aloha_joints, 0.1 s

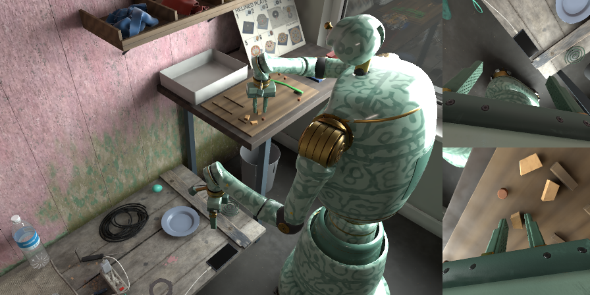R joints 75 26 -63 100 120 -138 -15, 504 -114 848, -1 0 -100, 74 67 -1, 30. L joints 14 6 4 102 54 -131 73, 422 292 630, 0 0 -100, 47 -88 0, 110. Torso joints 229. Base. Camera -139 991 1746, 46 -60 -66, -80 -61 0
[0.246, 0.105, 0.067, 1.788, 0.939, -2.288, 1.278, 1.00, 1.310, 0.451, -1.097, 1.753, 2.088, -2.401, -0.257, 0.27, 0.229, 0.000, 0.000, 0.000]

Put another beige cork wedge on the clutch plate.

[0.246, 0.105, 0.067, 1.788, 0.939, -2.288, 1.278, 1.00, 1.313, 0.450, -1.099, 1.750, 2.088, -2.399, -0.251, 0.07, 0.229, 0.000, 0.000, 0.000]
